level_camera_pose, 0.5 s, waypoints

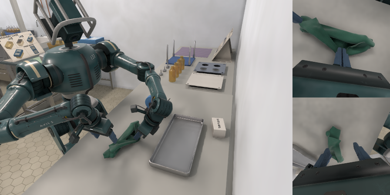R -185 488 581, 16 92 36, -91 0 41, 74. L -66 539 643, -52 83 23, 40 0 92, 2. Base. Camera 1440, -2 48 88, 100 5 0
R454622395516592536409500541074 L484635411448583523540500592002 B500500500

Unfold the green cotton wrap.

R458622405515593533409500540090 L484635411449583523540500592004
